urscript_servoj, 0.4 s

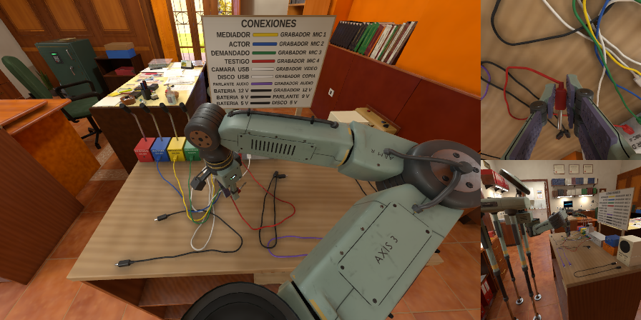R joints 61 108 -69 134 108 -98 127, 563 24 93, 13 -16 -98, 78 63 0, 14. Torso joints 617. Base. Head 0 41. Camera 240 0 504, 75 0 -66, 0 -100 0
servoj([1.0658, 1.8917, -1.2106, 2.3418, 1.8822, -1.7174, 2.2183])
rq_move(226)
set_torso([0.617])
set_base([0.000, 0.000, 0.0000])
set_head([0.0009, 0.7192])

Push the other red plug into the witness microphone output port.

servoj([1.0262, 1.9271, -1.1273, 2.2537, 1.9389, -1.7698, 2.0567])
rq_move(237)
set_torso([0.618])
